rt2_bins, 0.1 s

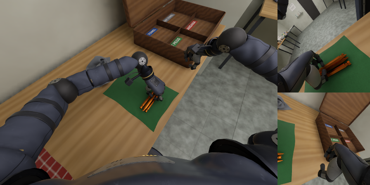R 504 -314 133, 0 0 -100, 99 10 0, 13, tips 17 27 106, 17 67 108, 7 44 74, -10 40 66, -21 39 59. L 402 -129 14, 0 0 -100, 68 73 0, 2, tips 17 -34 106, 19 -57 108, 6 -44 64, -10 -42 57, -22 -41 52. Base. Head -8 58. Camera 119 -10 542, 53 -7 -85, -14 -99 0

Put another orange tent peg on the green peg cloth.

0 128 128 128 128 128 128 219 128 128 128 128 128 128 128 128 128 128 128 128 128 128 128 128 128 128 128 128 128 247 128 130 128 128 126 128 128 128 128 128 128 128 128 128 128 128 128 128 128 128
